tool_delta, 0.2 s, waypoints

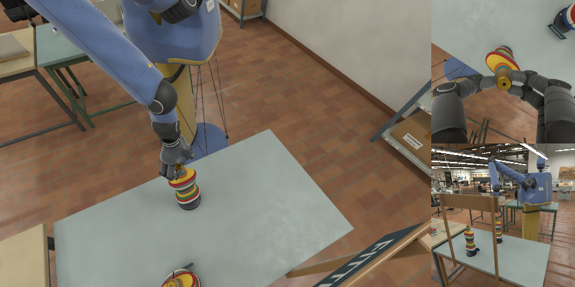R -150 732 397, 0 100 0, -50 0 -87, 21, tips 0 -24 159, 15 20 161, -15 18 160. Base. Camera 1076, -1 82 57, 100 1 0

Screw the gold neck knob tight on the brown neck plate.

R500500500500501487482t500510495i500492495m500494496 B500500500
